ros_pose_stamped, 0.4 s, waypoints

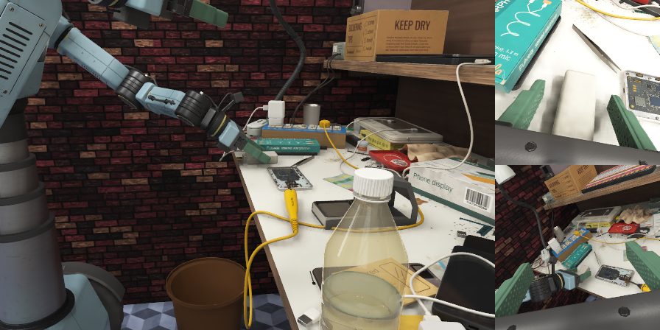R 450 -303 1091, 71 68 -18, 63 -73 -25, 110. L 612 1 783, 82 0 -57, 0 -100 -1, 75. Camera 457 -908 1027, 12 95 -29, 99 -13 0
right_pose: {position: {x: 0.4500, y: -0.3025, z: 1.0913}, orientation: {x: -0.745, y: -0.193, z: -0.558, w: 0.311}}
right_gripper: {position: 0.1100}
left_pose: {position: {x: 0.6117, y: 0.0006, z: 0.7829}, orientation: {x: -0.886, y: 0.002, z: -0.463, w: 0.002}}
left_gripper: {position: 0.0750}

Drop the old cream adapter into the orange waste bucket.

right_pose: {position: {x: 0.4499, y: -0.3024, z: 1.0913}, orientation: {x: -0.745, y: -0.193, z: -0.558, w: 0.311}}
left_pose: {position: {x: 0.6112, y: 0.0014, z: 0.7830}, orientation: {x: -0.886, y: -0.001, z: -0.463, w: 0.004}}
left_gripper: {position: 0.0350}
